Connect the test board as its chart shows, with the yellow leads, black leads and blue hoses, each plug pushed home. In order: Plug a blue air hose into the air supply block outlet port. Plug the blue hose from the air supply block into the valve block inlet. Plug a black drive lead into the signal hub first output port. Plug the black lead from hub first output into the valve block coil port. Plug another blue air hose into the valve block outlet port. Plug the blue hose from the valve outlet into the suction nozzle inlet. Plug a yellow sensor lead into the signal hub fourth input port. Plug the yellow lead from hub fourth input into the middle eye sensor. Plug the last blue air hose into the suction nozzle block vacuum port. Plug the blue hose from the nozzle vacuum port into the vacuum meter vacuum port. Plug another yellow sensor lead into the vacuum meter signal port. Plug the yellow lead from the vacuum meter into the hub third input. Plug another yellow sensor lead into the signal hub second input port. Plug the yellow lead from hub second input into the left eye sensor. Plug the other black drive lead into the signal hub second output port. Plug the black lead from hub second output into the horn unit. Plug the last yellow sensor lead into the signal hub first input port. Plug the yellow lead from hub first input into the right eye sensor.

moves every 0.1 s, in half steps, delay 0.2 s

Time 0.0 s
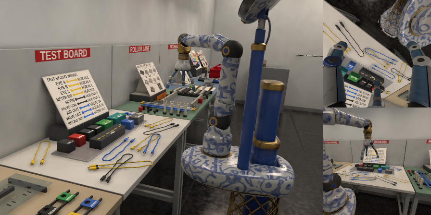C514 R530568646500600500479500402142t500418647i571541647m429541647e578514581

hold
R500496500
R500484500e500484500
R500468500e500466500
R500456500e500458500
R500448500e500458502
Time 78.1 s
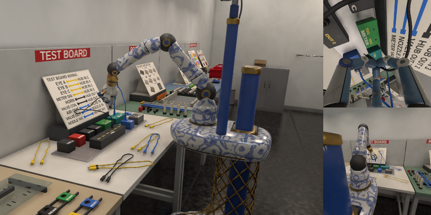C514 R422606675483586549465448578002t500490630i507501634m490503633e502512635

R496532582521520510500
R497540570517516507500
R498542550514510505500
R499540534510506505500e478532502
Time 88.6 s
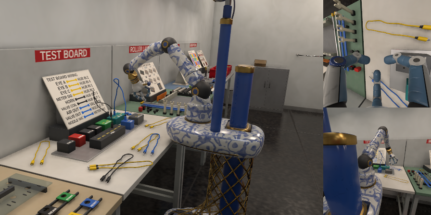C514 R474608737543585531431553451036t500474633i522513633m478513633e507514685

B536467499
B533470498
B528474499
B521480500
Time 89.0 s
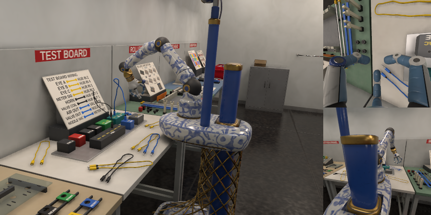C514 R466609755544585531431553451036t500474633i522513633m478513633e500514700

B513488499
hold
hold
hold
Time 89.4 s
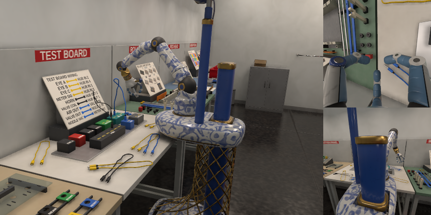C514 R461609764544585530431553451036t500474633i522513633m478513633e494514712

hold
hold
hold
R464524499
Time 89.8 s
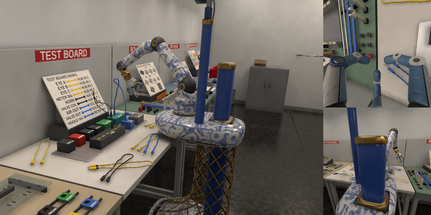C514 R461609764544585530431553451036t500474633i522513633m478513633e494514712

R428548501500498500500
R415558504
R417556504
R422552502502496502500
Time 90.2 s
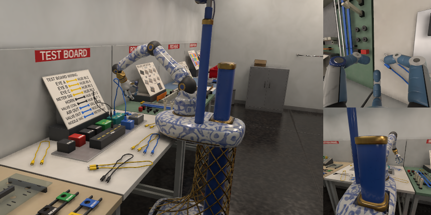C514 R449617765544585530431553451036t500474633i523513633m478513633e484526714

R428548502
R446536502
R466524501
R484510499
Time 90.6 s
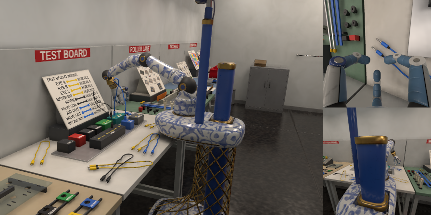C514 R433627765543585531432553450036t500474633i523513633m478513633e474543714

hold
R500500500
hold
R502504502t500502500i497499500m503499500
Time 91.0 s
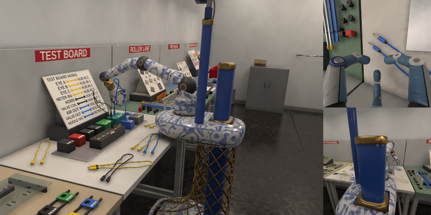C514 R431628765543585532432553450036t500474633i523513633m478513633e472546714

R511526509t500505500i495498500m505498500
R521550518m505497500
R525558520t500504500i496497500m504497500
R525556518t500500499i498499499m502499499
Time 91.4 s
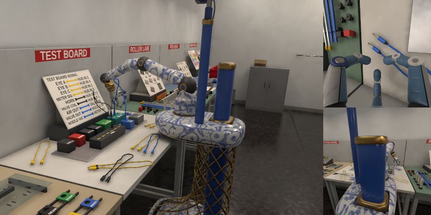C514 R433633766543585532432553450030t500477633i520511633m481512633e472547714

R519544515t500503497i494496496m506496496
R513530511500502500500t500501500i501500500m499501500
R509526509t500500501m498501501
R506524506i503502502
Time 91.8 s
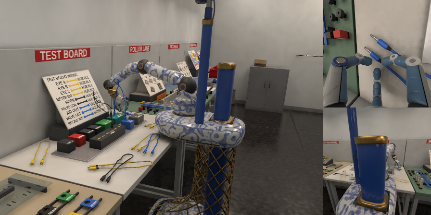C514 R438644770543585531431553451019t500480631i515508630m486508631e473552718

R506520504
R506514502
Ri501503502
R504512504t500504500i499502502m502500501
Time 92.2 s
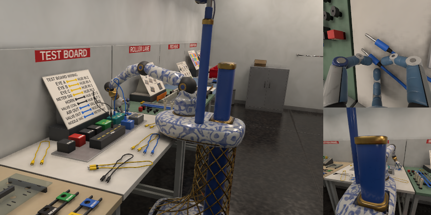C514 R439647771543585531431553450024t500479633i517508631m483509632e473554719

Rt500506500i497500502m504499501
Ri496500501
Rt500499500i496500501m504498500
Ri495500500m505498500
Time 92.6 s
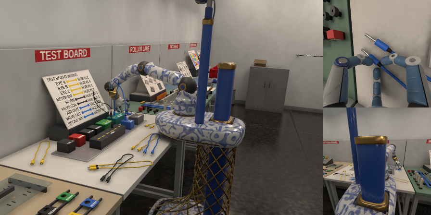C514 R439647771543585530431553450020t500482632i517507632m485508633e473554719

Rm505497500
R504512502i495500500
Ri495501501m505498500
Ri495500501m502499500
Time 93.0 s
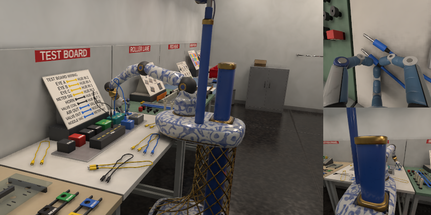C514 R439647771543585530431553450014t500482632i514505632m489505633e473555719

Rt500502500i496501498m504499497
Rt500504499i495500496m506498496
hold
Ri495499497
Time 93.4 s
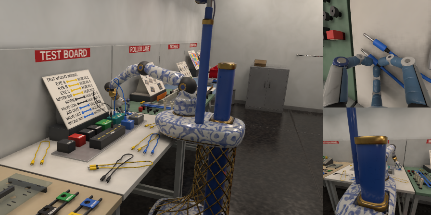C514 R439648771543585531431553451012t500481631i512505632m490504633e473554719

R502510502
hold
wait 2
R502502502
R504492502
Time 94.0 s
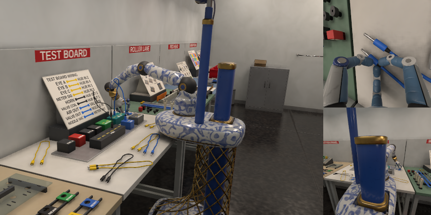C514 R439648771543585531431553451012t500482631i512505632m491505633e473554719

R502476502
R500458500t500503500i493498497m506497496
R500452498t500503499i493498496m507497495
R500456498t500503499i492497496m508496495
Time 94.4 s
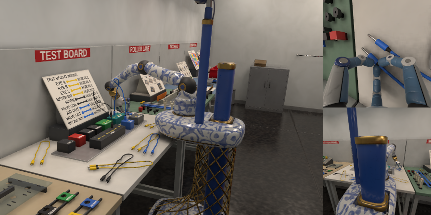C514 R439644772543585531431553451009t500484631i512504632m492504632e474550718

R500472500t500504499i491497495m509496494
R500490500t500504498i490497494m510495493
Rt500504498i489496493m511495492
Rt500504498i488496492m512495491
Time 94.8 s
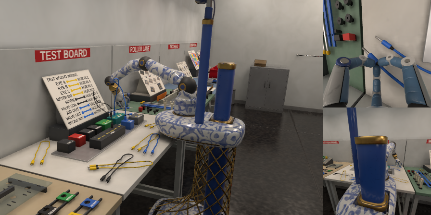C514 R439636771543585531431553451007t500487630i511504633m492503633e475546718

Rt500504499i487495492m513494491
Rt500503499i487496491m514495490
Rt500503499i486495490m515494489
R502496500498498500500t500504498i485495489m516494488
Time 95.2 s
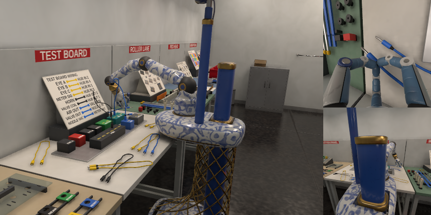C514 R439636771543585531431553451003t500490628i511502633m492502633e475546718

R512474495489488507500t500505499i484495489e531452512
R525450490483478513500t500505498i483495488m517494487e559412517
R529438486481474517500t500506498i483494487m518493486
R525438486481472517500t500506497i482493486m519492485
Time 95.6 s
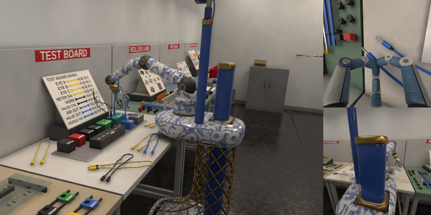C514 R441633771538588530433548444003t500491629i510502633m492502633e481536720

R523442488481472517500t500507497i481493485m520492484
R521446488481474517500t500508496i480492484m521491483
R513454481479476514500t500508495i479492482m522491481
R504464474475478514500t500509495m522490481
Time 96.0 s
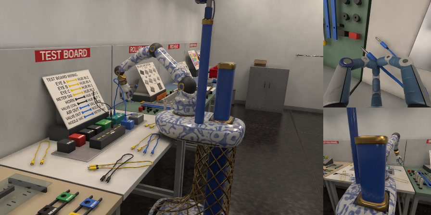C514 R446620768521595524442531425002t500492629i510502634m492502634e497519720

R494476469471482514500
R487484465467486514500
R481492462465488513500
R481496460465488515500t500509494i479491481
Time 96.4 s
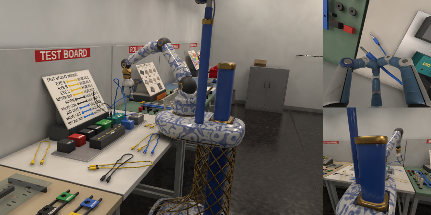C514 R446614762509599511452513414001t500492629i510502634m492502635e504515722

R481496458467488516500
R479496456467488516500m523490480
R479496454467488516500
R481496454465488515500
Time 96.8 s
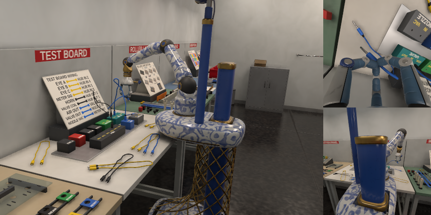C514 R441612751497599483462483409001t500492630i510502634m492502635e510519729

R480494452465488515500
R480492448465490513500
R482490444465490511500
R484492443465490511500
